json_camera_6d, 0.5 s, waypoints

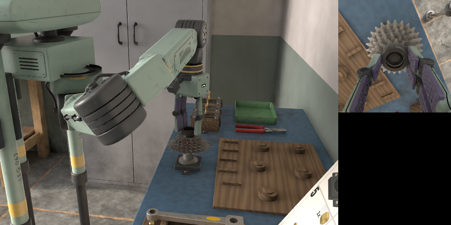R 55 36 931, 0 94 34, -77 -21 60, 42. Base. Camera 459, 0 -94 -34
{"arm": {"position": [0.055, 0.036, 0.931], "rotation": [-0.639, 0.264, -0.723, -0.770, -0.214, 0.602], "gripper": 0.042}, "base": [0.000, 0.000, 0.000]}

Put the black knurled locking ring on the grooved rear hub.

{"arm": {"position": [0.054, 0.039, 0.931], "rotation": [-0.645, 0.259, -0.719, -0.764, -0.214, 0.609], "gripper": 0.032}, "base": [0.000, 0.000, 0.000]}
